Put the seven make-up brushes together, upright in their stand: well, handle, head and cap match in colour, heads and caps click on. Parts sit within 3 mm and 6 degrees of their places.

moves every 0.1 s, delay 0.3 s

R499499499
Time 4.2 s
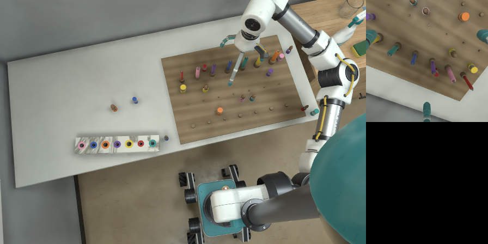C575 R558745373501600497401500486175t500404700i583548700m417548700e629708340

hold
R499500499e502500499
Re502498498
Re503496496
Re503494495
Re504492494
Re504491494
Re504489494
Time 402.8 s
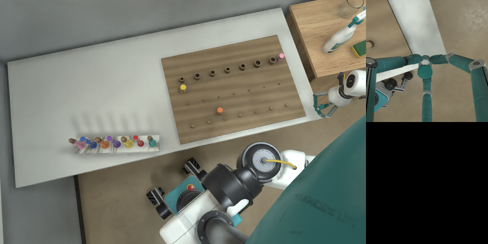C575 R647785339501600503578501438016t500483698i510506699m488507699e645685251

R440482523
R440485524e501499537
R440484524
R441484525500499500500e499503542
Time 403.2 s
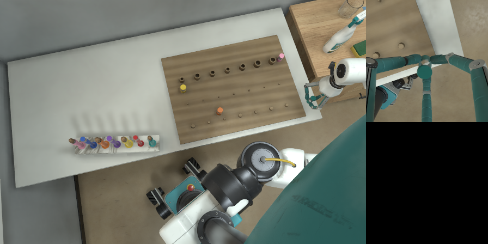C575 R630776346502600503578500438016t500483699i510506699m488507699e645681258

R441483524
R442484523500498500500
R440486521500498501500e493504547
R439487518500498501500i490491496
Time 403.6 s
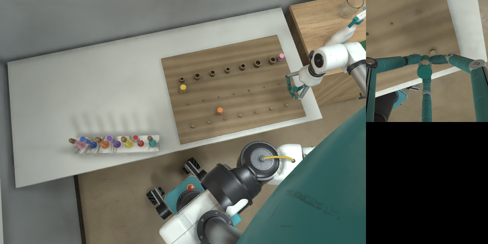C575 R611771355502600502579500438016t500483699i510506699m488507699e645680271

R437488514500498501500
R437487510500498500500
R436487504500498500500e486507545
R436487499500498500500
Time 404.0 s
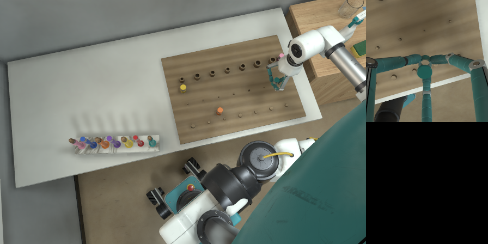C575 R591767362501600502580500440016t500483699i510506699m488507699e643681287

R435487495500498501500
R436488493500498501500
R437489491500498501500
R438489489500498500500
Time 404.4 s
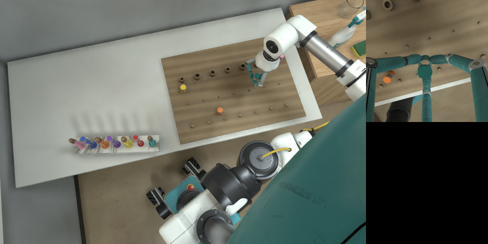C575 R569763364501600503582500442016t500483699i510506699m488507699e638683304

R437488488500498500500
R437489487500498500500
R436490486500498501500
R437491485500498501500e458505545
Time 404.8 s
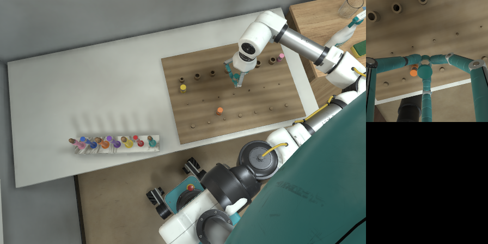C575 R547759361501600503583501444015t500483699i510506699m488506699e629686320

R438491481500498500500
R440491478500498500500
R441492474500498500500e452502536
R442492472500498501500
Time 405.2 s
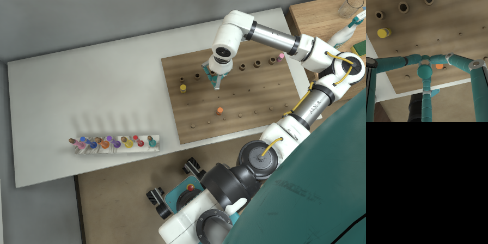C575 R525756357501600503584501446015t500483699i510506699m488506699e614688337

R443492468500498501500
R444493464500498501500
R446495461500498500500i491490496m509492496
R447496460500498500500e439500521
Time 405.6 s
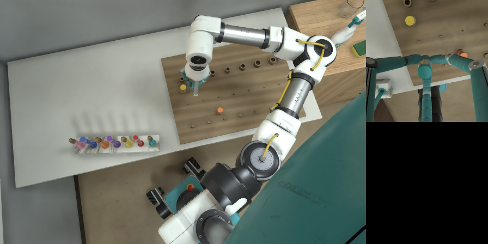C575 R505754349501600503585501448015t500483699i510506699m488506699e596689350

R449497459500498500500
R451497458499498501500
R454497455499498501500
R458497452
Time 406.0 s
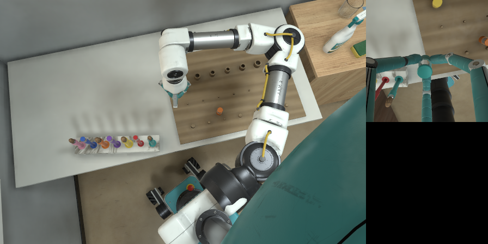C575 R486753337501600503587501450015t500483699i510505699m488506698e573689359

R465498447500499501500
R472499444e444498498
R480502446
R486506454
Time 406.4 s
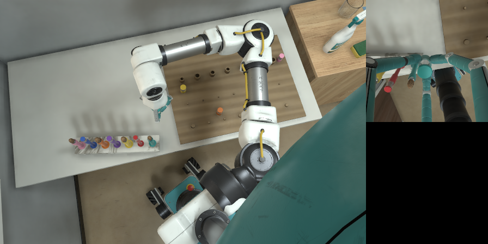C575 R471752321500600502587501452015t500483699i510505699m488506698e551690362

R493512468
R497515481
R499512491
R500506497
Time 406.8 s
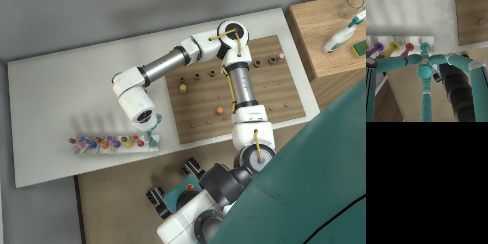C575 R465754305500600503588501452015t500483699i510505699m488506698e535690361

hold
hold
hold
hold
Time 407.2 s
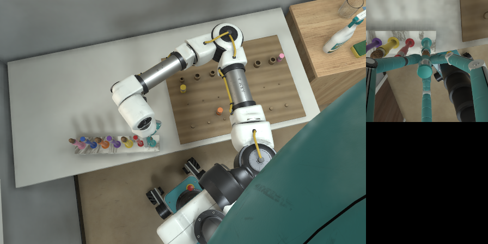C575 R464757304500600502588501452015t500483699i510505699m488506698e534692361

hold
R500499498500500499500
R501500497
hold
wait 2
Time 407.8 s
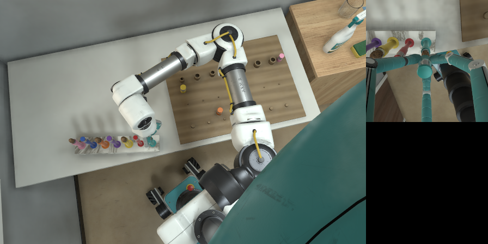C575 R465757303500600502588501452015t500483699i510505699m488506698e534692361

R499501498502500500500
R499503497503500499500
R499506496503500499500m508492497
R499509496503500499500
R499511497
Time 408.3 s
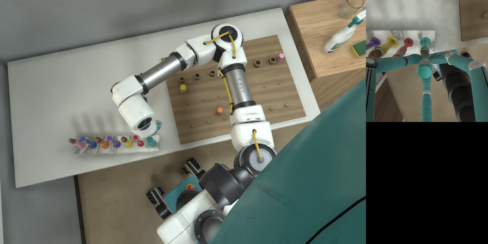C575 R465758303500600503588501452015t500483699i510505699m488506698e533692361

R499511498
R499510498
R499510498
R499510498
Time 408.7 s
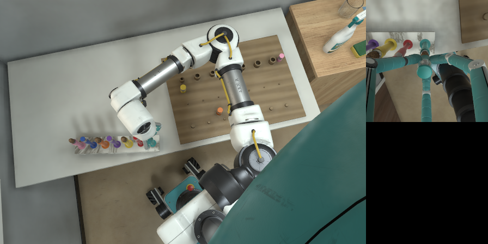C575 R465761303502600506588501452015t500483699i510505699m488506699e530693360

R500510498
R500509499
R500507499
hold
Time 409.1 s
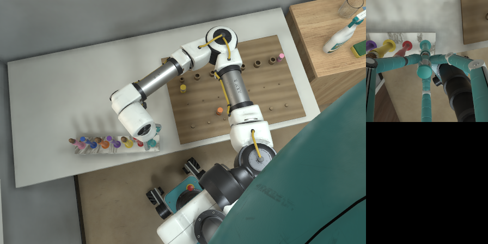C575 R464765303502600506588501452015t500483699i510505699m488506699e530695360

hold
hold
R500500499t500513496i490489495m510491496
Rt500514495i488488494m511490495
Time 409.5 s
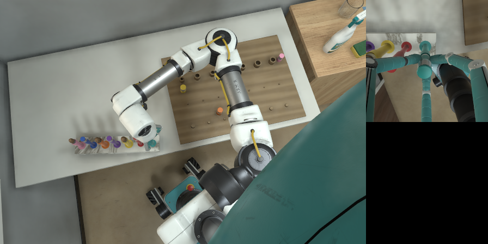C575 R464767303502600506588501452015t500483699i510505699m488506699e531696360

Rm512490495
R500500499
R500501499t500513496
R500502499
R500502499
R500502499
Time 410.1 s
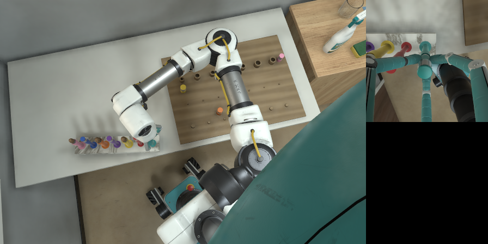C575 R464768303502600506588501452015t500483698i510505699m488506699e531697360

R499503499
R499503498
R499503498
R500503498
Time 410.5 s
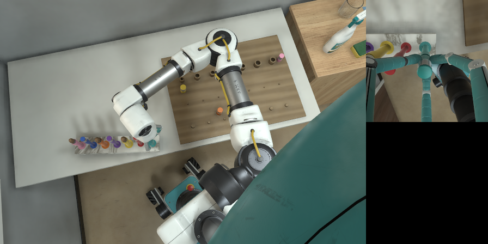C575 R464769303502600506588501452015t500483698i510505699m488506699e531697360

R500503499
R500503499
R500503499
R500504498
